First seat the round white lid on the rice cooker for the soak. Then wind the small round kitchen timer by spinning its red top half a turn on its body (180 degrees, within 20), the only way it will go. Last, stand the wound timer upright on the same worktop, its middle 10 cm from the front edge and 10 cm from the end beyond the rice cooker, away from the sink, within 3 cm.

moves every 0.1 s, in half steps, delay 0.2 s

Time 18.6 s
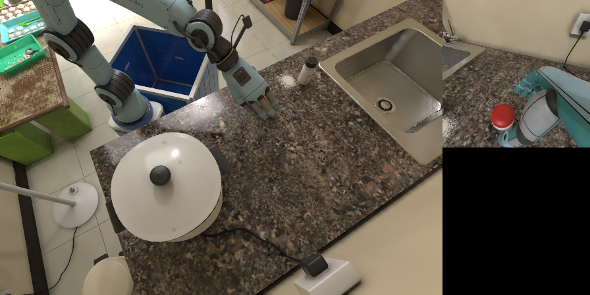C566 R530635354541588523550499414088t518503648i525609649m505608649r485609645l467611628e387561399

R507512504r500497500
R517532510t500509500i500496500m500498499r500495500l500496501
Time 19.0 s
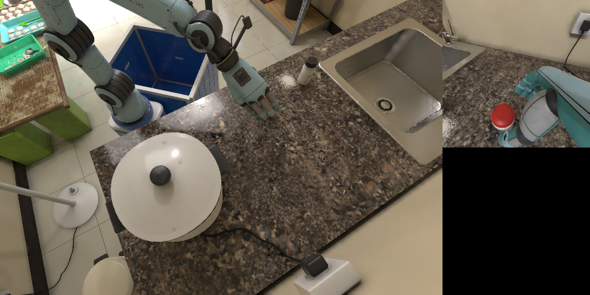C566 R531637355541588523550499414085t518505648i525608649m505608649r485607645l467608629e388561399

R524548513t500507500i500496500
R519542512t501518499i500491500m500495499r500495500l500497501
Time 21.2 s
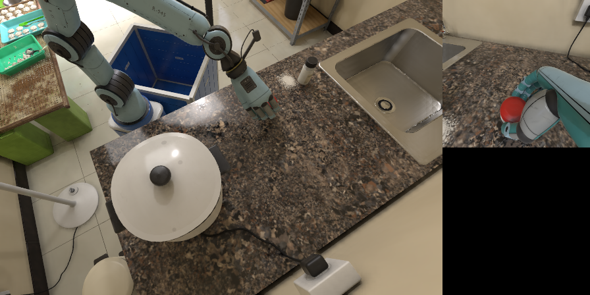C566 R536649358544588516536499407054t520519648i526590649m505591649r486583645l467586630e396565398

R500516508500580502500
R502516508500580502500
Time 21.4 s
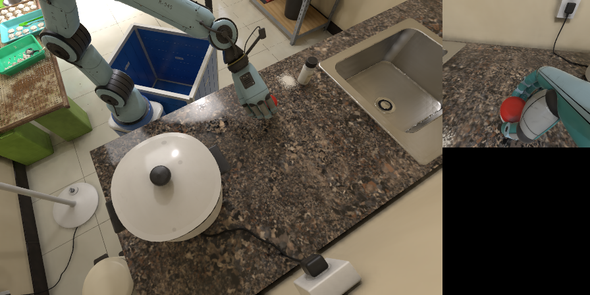C566 R536649358547588506515499401054t520518648i526590649m505590649r486583645l467586630e398567399

R502516508500580502500
R504516507500580502500
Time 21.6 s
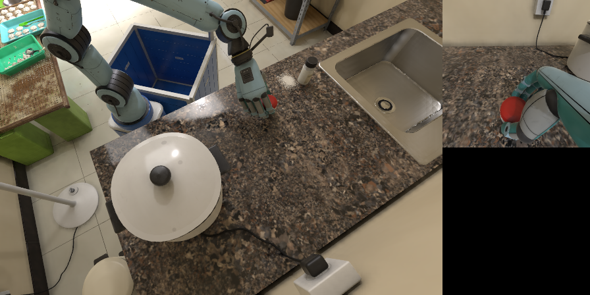C566 R536649357547588495492499400054t520518648i526590649m504590649r486583645l467586630e404569399

R504516507500580502500
R506516507502580501500
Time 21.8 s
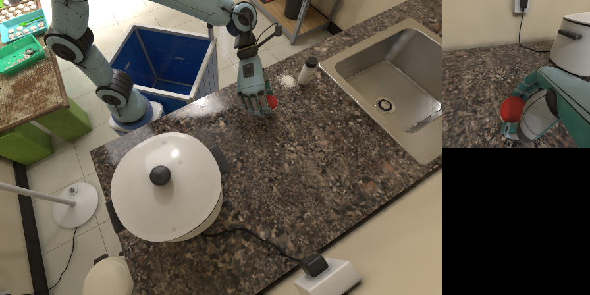C566 R536649357545588485469499405054t520518648i526590649m504590649r486583645l467586630e411570400

R506516507502580501500
R508516506502580501500
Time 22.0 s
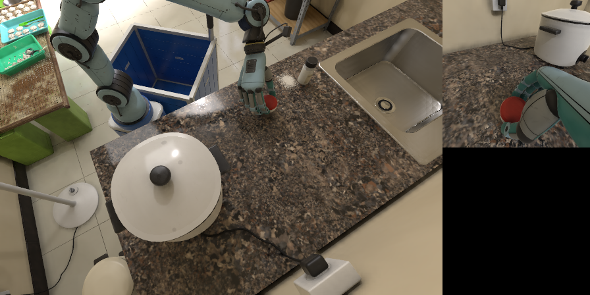C566 R536649357540588475448499415054t520518648i526590649m504590649r486583645l467586630e420573401

R507516504500572502500
R507516502500558502500
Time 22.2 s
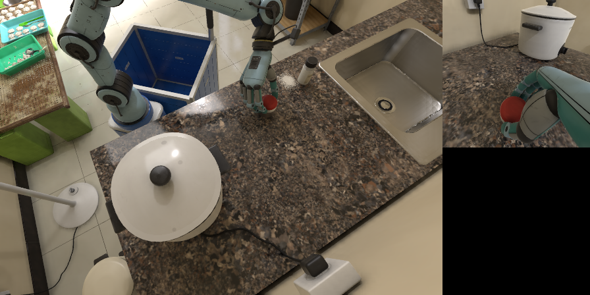C566 R536649357533588466429500429054t520518648i526590649m504590649r486583645l467586630e429576402

R506506501502540501500
R504490499502522501500
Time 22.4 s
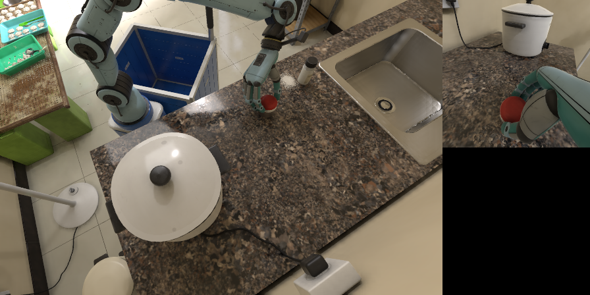C566 R536649357526588460417499444054t520519648i526590649m504590649r486583645l467586630e437579401

R501482498502500501500
R497478497500478500500
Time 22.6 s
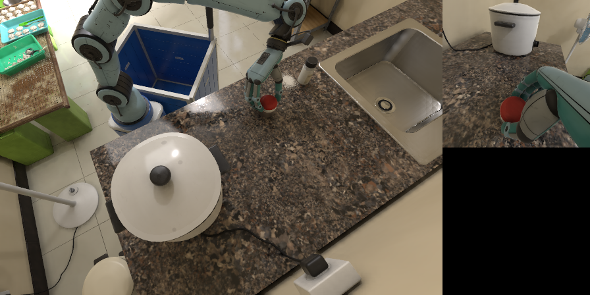C566 R536649357522588459413499452054t519519648i526590649m504590649r486583645l467586630e441581401

R493482498500450498500
R493488498500424498500
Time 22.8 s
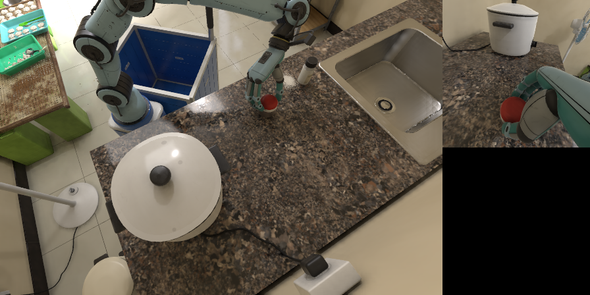C566 R536648357522589459413499450054t519518648i526590649m504591649r486583645l467586630e441581401

R493494496500402500500
R493494496500392500500
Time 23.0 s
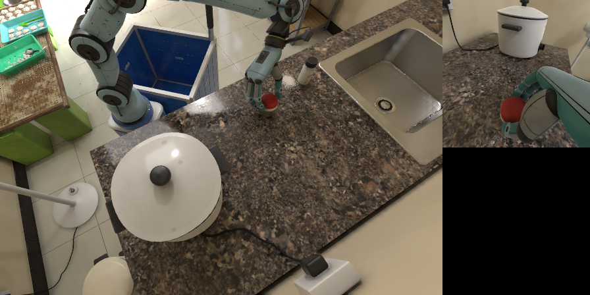C566 R536646357531589465426499433054t519518648i526590649m504591649r486583645l467586630e432577401

R492496494500388500500
R494494493500388498500
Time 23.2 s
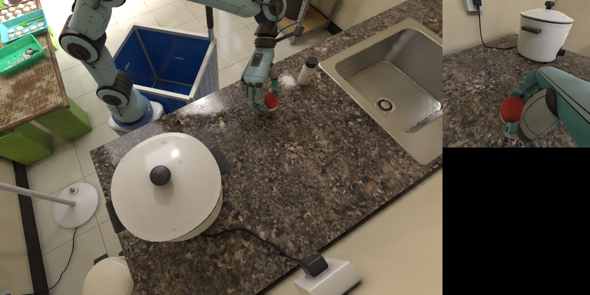C566 R537646357538589473443499418054t519518648i526590649m504591649r486583645l467586630e426574401

R496494493500394498500
R497496495501404498500
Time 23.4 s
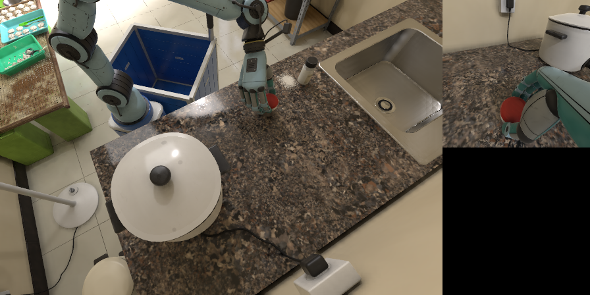C566 R537646357545589491481499402054t519518648i526590649m504590649r486583645l467586630e408569400

R499496494501414498500
R499498494500426498500
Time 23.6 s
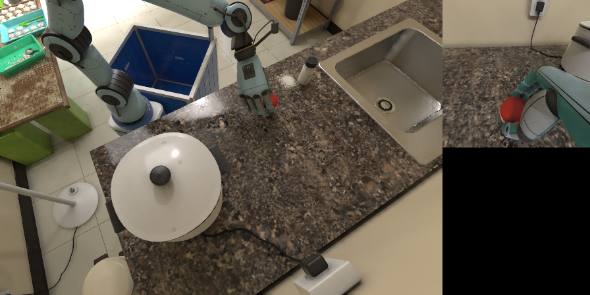C566 R537647358546589501504500400054t519518648i526590649m504590649r486583645l467586630e403568399

R501500494499438496500t503532493
R499510496499458496500
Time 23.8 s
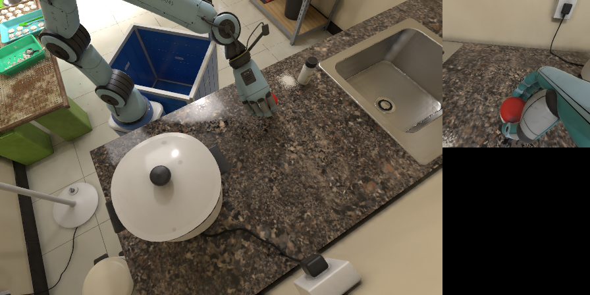C566 R536647358543589516534501406054t519519648i526590649m504590649r486583645l467586630e396566398

R501524496
R500526500500500498500
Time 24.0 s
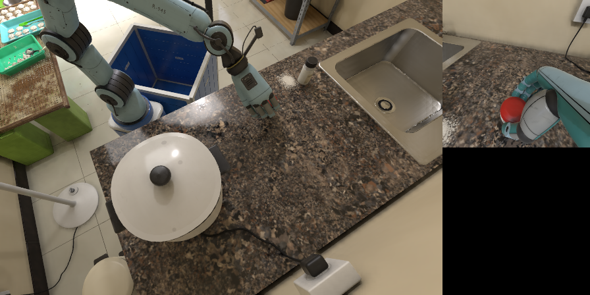C566 R536647358541589522548500412054t519518648i526590649m504590649r486583645l467586630e395565397

R498520500500516500500
R499518504500536502500
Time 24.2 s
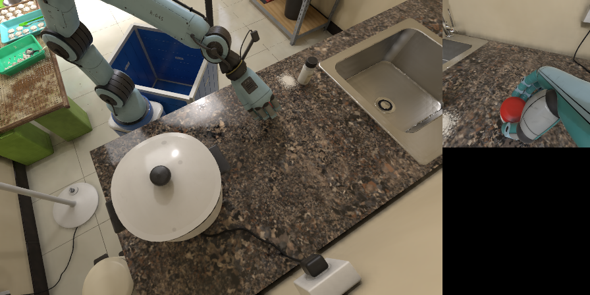C566 R536649358541588523550499413054t520518648i526590649m504590649r486583645l467586630e395565397

R499518504500554502500
R499516506500570502500
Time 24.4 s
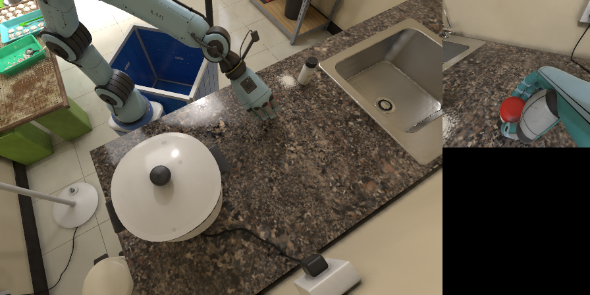C566 R536649358543588519543499410054t521518648i526590649m504590649r486583645l467586630e395566398

R499516506500578502500
R502516508500580502500
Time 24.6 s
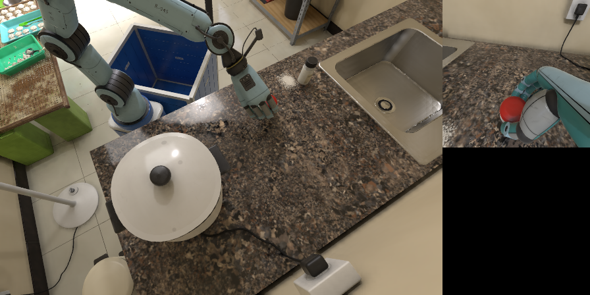C566 R536649358546588511525499403054t521518648i526590649m504590649r486583645l467586630e396568398

R502516508500580502500
R504516507500580502500e593532508
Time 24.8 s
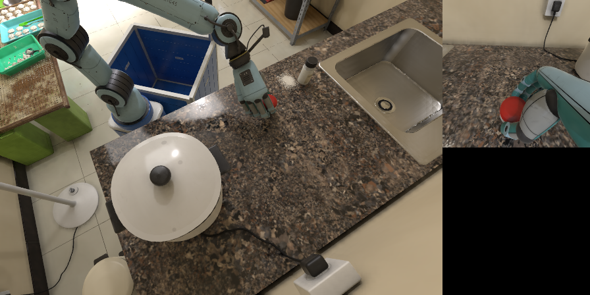C566 R536649358547588500502499400054t521518648i526590649m504590649r486583645l467586630e401569399

R506516507500580502500
R506516507500580502500
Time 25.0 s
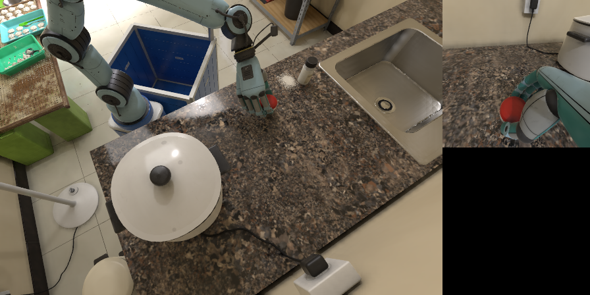C566 R536649358546588490479499402054t521518648i526590649m504590649r486583645l467586630e407571400

R505516505500580502500
R507516504502582501500
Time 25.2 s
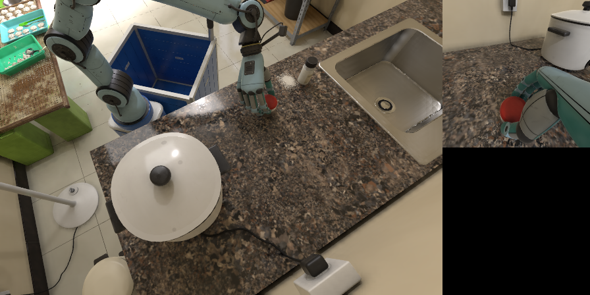C566 R536649358543588479457499410054t521518648i526590649m504590649r486583645l467586630e415574401

R507516504502582501500
R509516502500572502500
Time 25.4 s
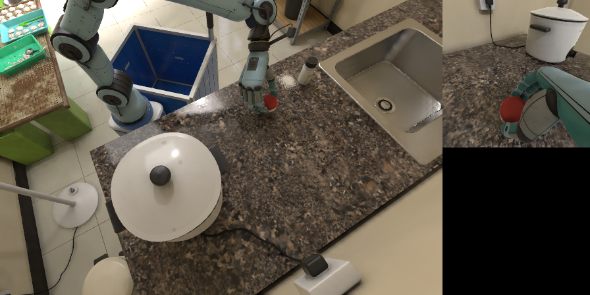C566 R536649358537588470437500422054t521518648i526590649m504590649r486583645l467586630e425577402

R506516501500556502500
R506516499500536502500
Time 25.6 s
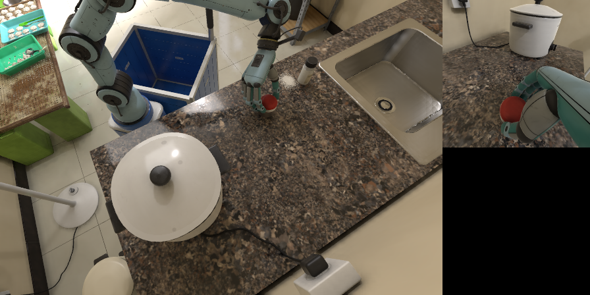C566 R536649357529588463421500439054t521518648i526590649m504590649r486583645l467586630e434580401

R504516499502520500500
hold
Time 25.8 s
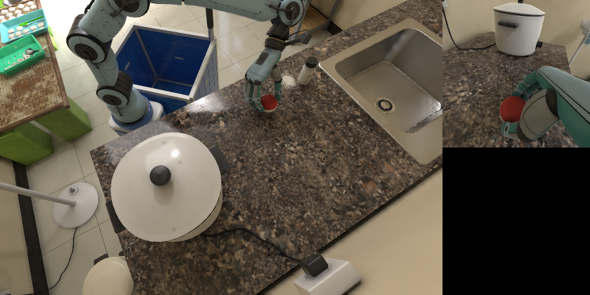C566 R536649357524588459414499449054t521518648i526590649m504590649r486583645l467586630e439583401

hold
hold
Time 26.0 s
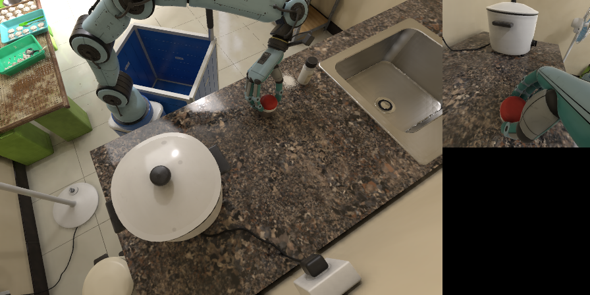C566 R536649357522588459412500452054t521519648i526590649m504590649r486583645l467586630e441583401

R501492498
R499468496
R482442492
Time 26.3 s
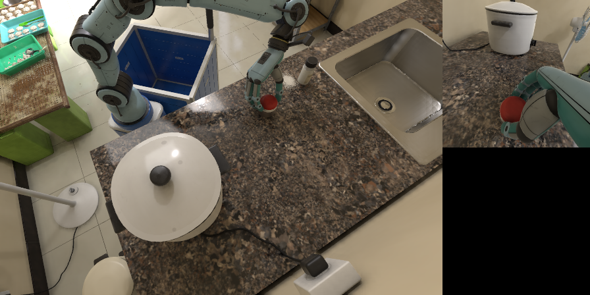C566 R536649357522588459412500452054t521519648i526590649m504590649r486583645l467586630e441583401

R456424488
R418438483
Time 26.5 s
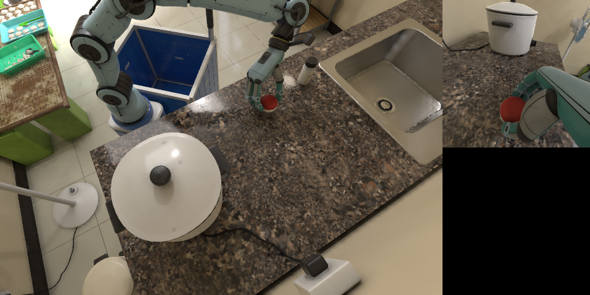C566 R536647357522589459412499452054t520519648i526590649m504590649r486583645l467586630e440582401

R385464477
R365486471
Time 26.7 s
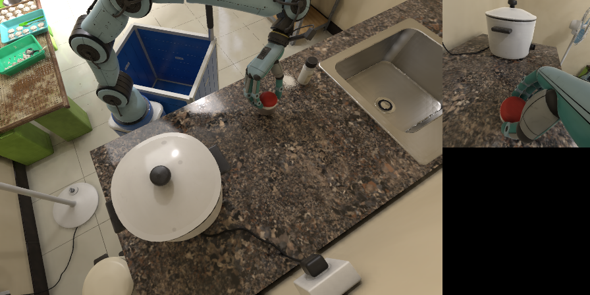C566 R532640356522588459412500452054t520519648i526590649m504590649r486583645l467586630e434579400

R360496468
R362498468
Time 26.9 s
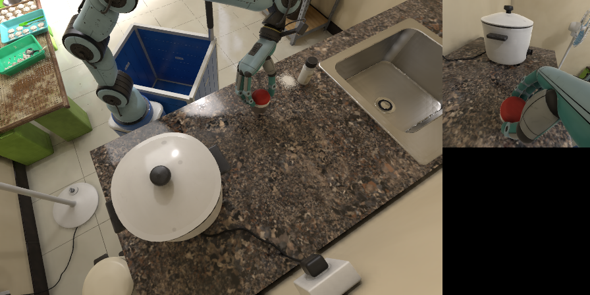C566 R525638354522588459412500452054t520519648i526590649m504590649r486583645l467586630e429577400

R362496468
R362494466
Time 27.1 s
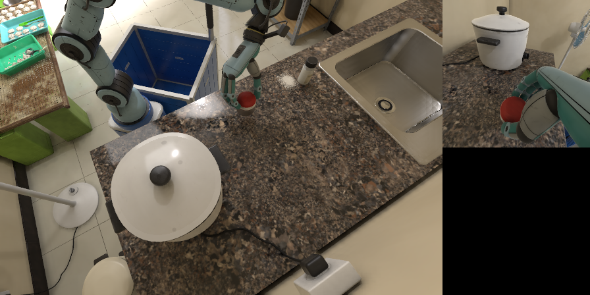C566 R510638351523588459412500452054t520519648i526590649m504590649r486583645l467586630e412571399

R361492464
R361494464
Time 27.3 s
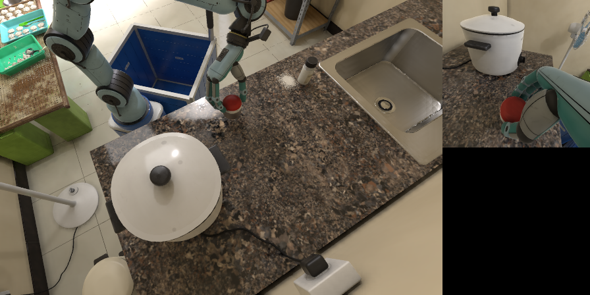C566 R499637348523588459412501452054t520519648i526590649m504590649r486583645l467586630e400569400

R362494466
R362496466
